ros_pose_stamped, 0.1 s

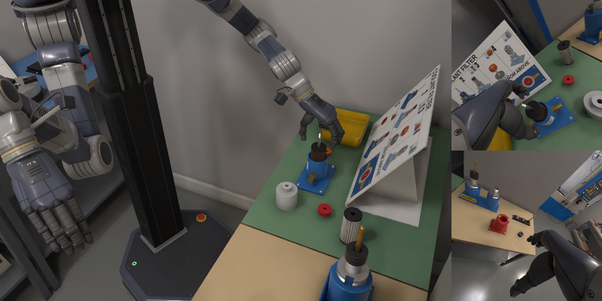R 442 -392 330, 0 0 -100, 100 0 0, 96, tips 15 -12 123, 21 106 124, 4 106 125, -13 107 122, -28 104 102. L 464 287 142, 0 0 -100, -93 -37 1, 71, tips 15 -4 124, 24 -89 126, 6 -90 125, -10 -40 66, -21 -39 59. Base. Camera 992 -455 838, -62 47 -63, 65 75 -7
right_pose: {position: {x: 0.4424, y: -0.3922, z: 0.3297}, orientation: {x: -0.707, y: -0.707, z: 0.000, w: 0.001}}
right_gripper: {position: 0.0960}
right_thumb: {thumb_x: 0.0150, thumb_y: -0.0119, thumb_z: 0.1231}
right_index: {index_x: 0.0211, index_y: 0.1056, index_z: 0.1242}
right_middle: {middle_x: 0.0040, middle_y: 0.1062, middle_z: 0.1253}
right_ring: {ring_x: -0.0125, ring_y: 0.1067, ring_z: 0.1216}
right_little: {little_x: -0.0281, little_y: 0.1044, little_z: 0.1022}
left_pose: {position: {x: 0.4638, y: 0.2875, z: 0.1421}, orientation: {x: 0.827, y: -0.563, z: -0.002, w: 0.002}}
left_gripper: {position: 0.0709}
left_thumb: {thumb_x: 0.0149, thumb_y: -0.0036, thumb_z: 0.1239}
left_index: {index_x: 0.0243, index_y: -0.0892, index_z: 0.1255}
left_middle: {middle_x: 0.0061, middle_y: -0.0898, middle_z: 0.1253}
left_ring: {ring_x: -0.0099, ring_y: -0.0403, ring_z: 0.0657}
left_little: {little_x: -0.0215, little_y: -0.0390, little_z: 0.0595}
base: {forward: 0.0000, left: 0.0000, turn_left: 0.000}

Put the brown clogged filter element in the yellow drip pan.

right_pose: {position: {x: 0.4429, y: -0.3925, z: 0.3294}, orientation: {x: -0.707, y: -0.707, z: 0.000, w: 0.002}}
left_pose: {position: {x: 0.4648, y: 0.2875, z: 0.1186}, orientation: {x: 0.827, y: -0.563, z: -0.002, w: 0.002}}
left_gripper: {position: 0.0503}
left_thumb: {thumb_x: 0.0149, thumb_y: -0.0176, thumb_z: 0.1249}
left_index: {index_x: 0.0233, index_y: -0.0782, index_z: 0.1255}
left_middle: {middle_x: 0.0061, middle_y: -0.0777, middle_z: 0.1253}
left_ring: {ring_x: -0.0099, ring_y: -0.0404, ring_z: 0.0650}
left_little: {little_x: -0.0208, little_y: -0.0394, little_z: 0.0597}
base: {forward: 0.0000, left: -0.0001, turn_left: 0.000}
